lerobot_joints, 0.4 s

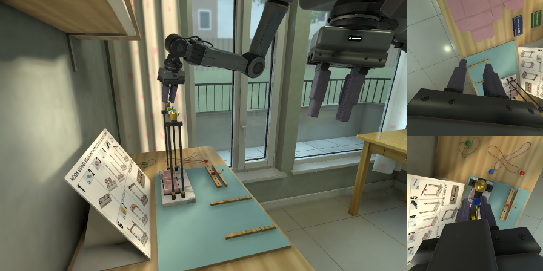R joints 7 18 -7 101 0 -99 79, 496 -353 366, 15 -30 -94, -95 -32 -5, 21. L joints -17 -1 1 133 -3 -107 -123, 342 245 404, 16 0 -99, 81 -57 13, 34. Torso joints 770. Base. Camera 654 490 472, -33 -90 -30, -94 35 -2
{"right_j1.pos": 7.4, "right_j2.pos": 17.9, "right_j3.pos": -7.5, "right_j4.pos": 100.7, "right_j5.pos": -0.2, "right_j6.pos": -99.3, "right_j7.pos": 78.6, "right_grip.pos": 22, "left_j1.pos": -17.0, "left_j2.pos": -1.1, "left_j3.pos": 0.8, "left_j4.pos": 133.0, "left_j5.pos": -3.0, "left_j6.pos": -106.8, "left_j7.pos": -123.1, "left_grip.pos": 36, "t1.pos": 770.2, "forward.pos": 0.0, "left.pos": 0.0, "turn_left.pos": 0.0}

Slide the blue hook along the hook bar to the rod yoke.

{"right_j1.pos": 10.2, "right_j2.pos": 17.3, "right_j3.pos": -8.8, "right_j4.pos": 97.6, "right_j5.pos": 1.2, "right_j6.pos": -102.8, "right_j7.pos": 81.2, "right_grip.pos": 22, "left_j1.pos": -17.0, "left_j2.pos": -1.2, "left_j3.pos": 0.8, "left_j4.pos": 133.0, "left_j5.pos": -3.0, "left_j6.pos": -106.8, "left_j7.pos": -123.2, "left_grip.pos": 36, "t1.pos": 770.2, "forward.pos": 0.0, "left.pos": 0.1, "turn_left.pos": 0.0}
